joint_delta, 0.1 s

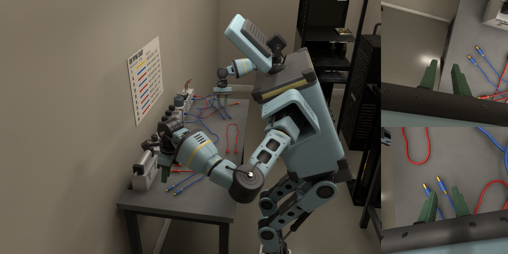R joints 98 85 -86 103 111 -76 -89, 395 -428 75, -8 41 -91, 98 20 0, 28. L joints 78 69 -35 105 77 -103 28, 485 446 187, 17 0 -99, 2 -100 0, 28. Torso joints 416. Base. Camera 148 1340 916, 22 -85 -48, -97 -23 -4

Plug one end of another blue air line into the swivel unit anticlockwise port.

R487469501488488463403500 B500500500
